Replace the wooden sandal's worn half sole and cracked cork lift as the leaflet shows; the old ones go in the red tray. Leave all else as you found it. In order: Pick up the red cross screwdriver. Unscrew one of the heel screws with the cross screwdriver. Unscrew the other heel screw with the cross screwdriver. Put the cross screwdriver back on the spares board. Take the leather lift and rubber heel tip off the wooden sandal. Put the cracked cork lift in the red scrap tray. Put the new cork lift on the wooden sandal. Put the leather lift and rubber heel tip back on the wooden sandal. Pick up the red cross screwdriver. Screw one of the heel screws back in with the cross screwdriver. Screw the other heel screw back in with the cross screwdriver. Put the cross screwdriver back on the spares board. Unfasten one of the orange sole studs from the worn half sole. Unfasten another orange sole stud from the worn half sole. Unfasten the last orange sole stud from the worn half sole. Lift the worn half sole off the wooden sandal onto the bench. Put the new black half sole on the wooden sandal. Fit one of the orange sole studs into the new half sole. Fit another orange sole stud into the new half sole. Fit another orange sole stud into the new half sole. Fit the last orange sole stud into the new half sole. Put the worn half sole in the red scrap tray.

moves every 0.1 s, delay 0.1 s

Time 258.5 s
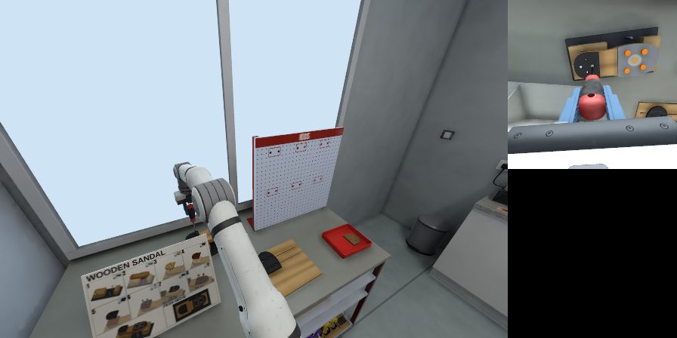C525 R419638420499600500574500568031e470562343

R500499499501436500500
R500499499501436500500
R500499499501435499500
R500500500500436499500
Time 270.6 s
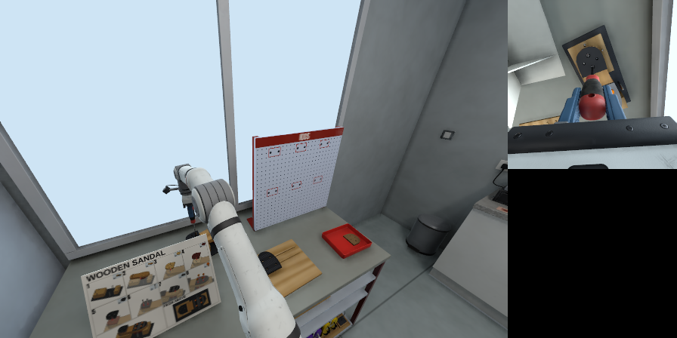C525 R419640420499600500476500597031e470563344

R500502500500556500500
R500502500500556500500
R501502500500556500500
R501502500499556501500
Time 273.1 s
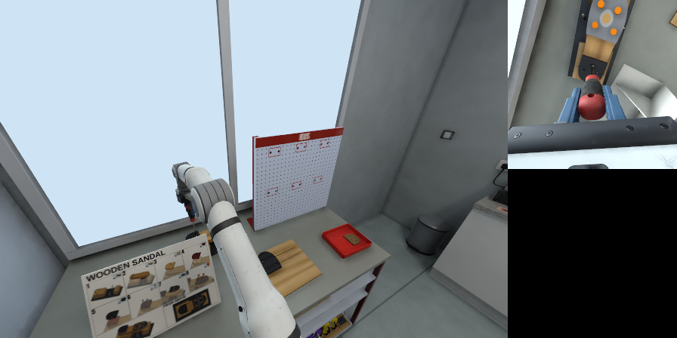C525 R419637420501600501585500447031e470562343

hold
R500492500
R502484500500499500500
R511480497499493501500
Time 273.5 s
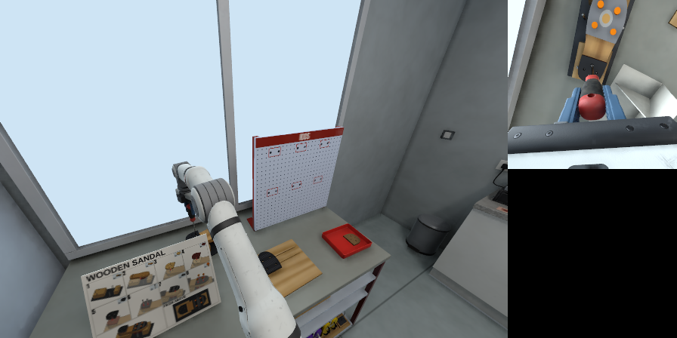C525 R419636420501600501585500447031e470562343

R524484492498486501500
R542495487497479501500
R554507483496474501500
R562515481495470501500
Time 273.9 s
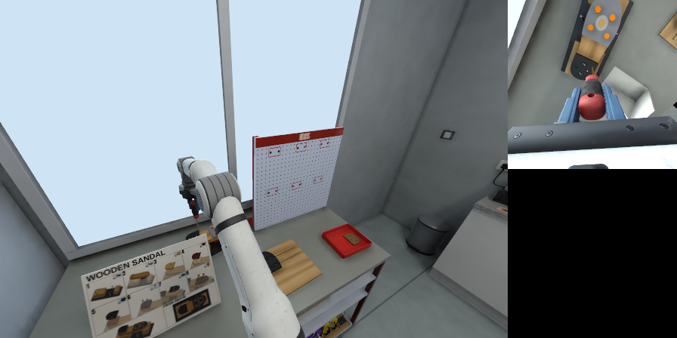C525 R428631417499600499593500463031e476554340

R563517481494467501500
R563517481493464500500
R563516481493461498500
R564516481494459497500
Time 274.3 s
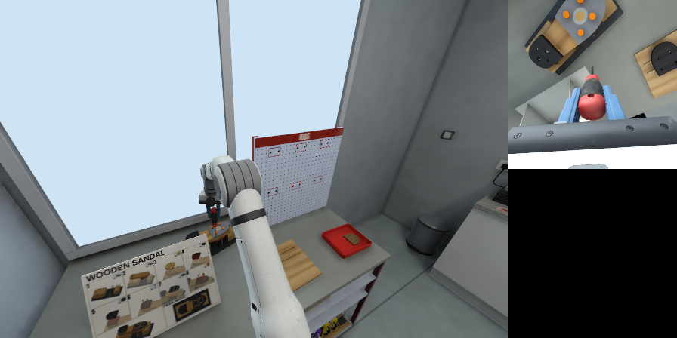C525 R453637410500600491600501507031e489544336

R564516481494458497500
R565516481494458496500
R565516483494457495500
R566516483495457493500
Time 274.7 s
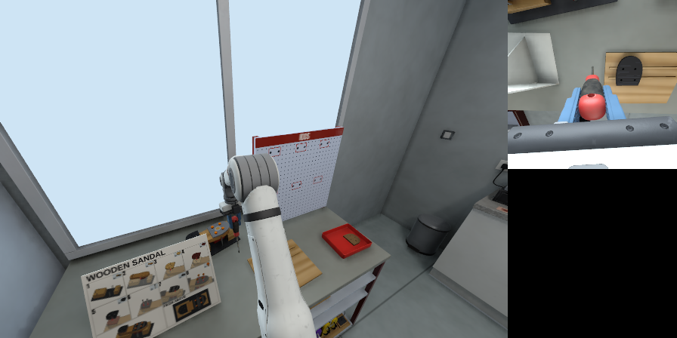C525 R478644402510598485580501560031e498540334

R565516484496457493500
R565516484498458493500
R565515485499459493500
R565515486499461493500
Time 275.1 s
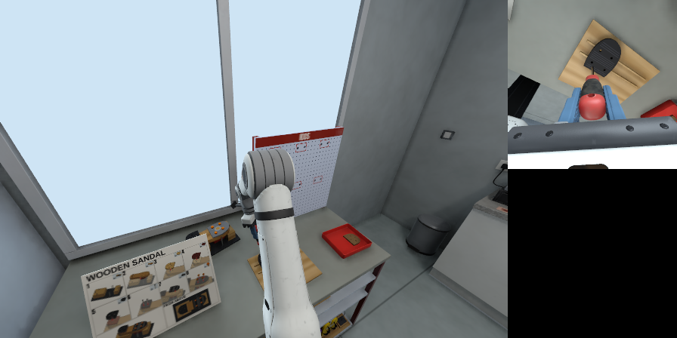C525 R505651396525596491533500594031e505536330

R564515486500464493500
R563516487501467493500
R561515486501470494500
R555514488501475495500
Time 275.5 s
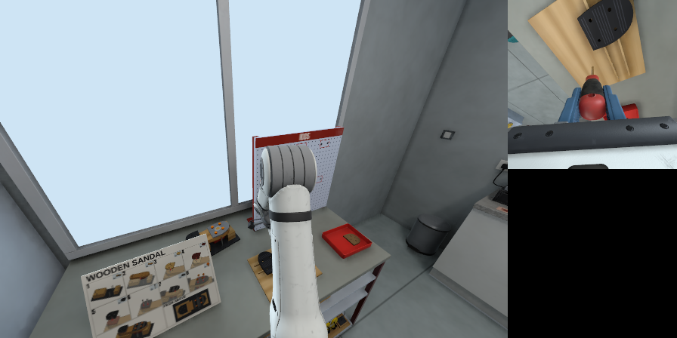C525 R531657390535594506483500598031e514532326

R547512490501481497500
R533512493501488498500
R520514495501493499500
R502521494
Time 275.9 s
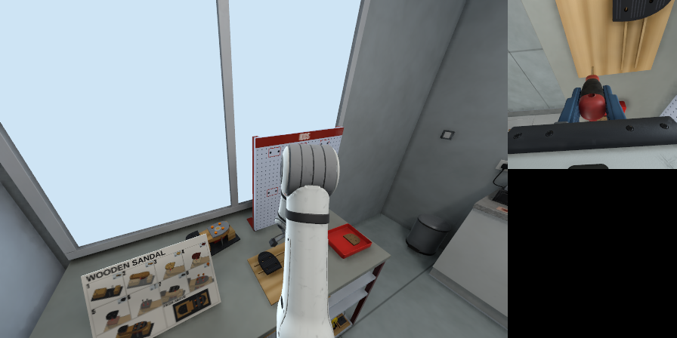C525 R550663385535592517456500590031e523531324

R487527491500499501500
R475529487497499505500
R469532483494499511500
R466540481490500518500
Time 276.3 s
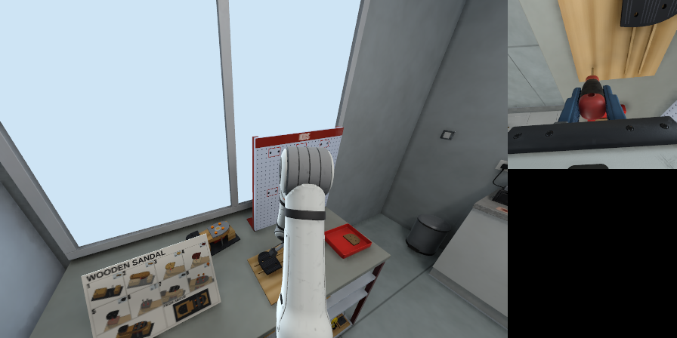C525 R547670383538590520453500588031e522534330

R469545482490502521500
R476545486491500518500
R479543488493500517500
R482541490493501515500
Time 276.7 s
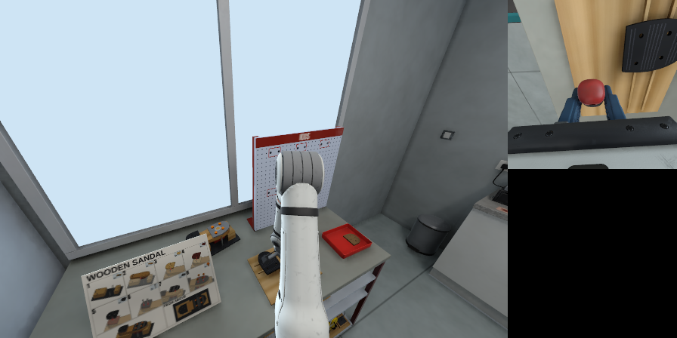C525 R535684376519598510453501588032e522539337

R486539491493500513500
R489534493495500510500
R493526496497501507490
R495519497498500504490
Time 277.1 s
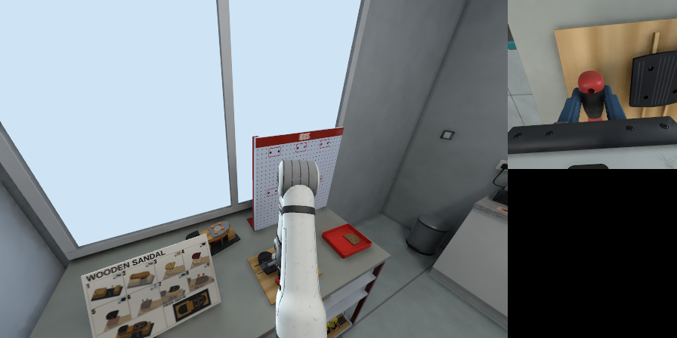C525 R529698373504600502453500588032e524549347

R497515497498500503490
R497510498498500502490
hold
hold
